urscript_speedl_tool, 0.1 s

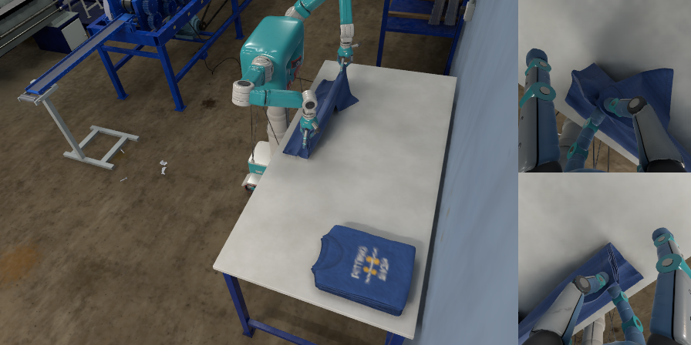R 104 1275 1378, 0 100 0, -92 0 40, 1, tips 0 -2 123, 76 0 122, 0 12 123, -75 0 122. L 353 1277 1948, -1 100 1, 92 1 -38, 1, tips 0 8 121, 85 0 118, 0 -7 120, -75 0 122. Base. Camera 1425, -8 74 67, 99 11 0

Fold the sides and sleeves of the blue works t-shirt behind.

speedl(in_tool([-0.001, 0.038, -0.045, 0.00, 0.00, 0.00]), a=5) # right
rq_move(255) # right
set_thumb([0.000, 0.000, 0.000]) # right
set_index([0.000, 0.000, 0.000]) # right
set_middle([0.000, 0.000, 0.000]) # right
set_ring([0.000, 0.000, 0.000]) # right
speedl(in_tool([-0.001, -0.049, -0.046, 0.00, 0.00, 0.00]), a=5) # left
rq_move(255) # left
set_thumb([0.000, 0.000, 0.000]) # left
set_index([0.000, 0.000, 0.000]) # left
set_middle([0.000, 0.000, 0.000]) # left
set_ring([0.000, 0.000, 0.000]) # left
set_base([0.000, 0.000, 0.00])
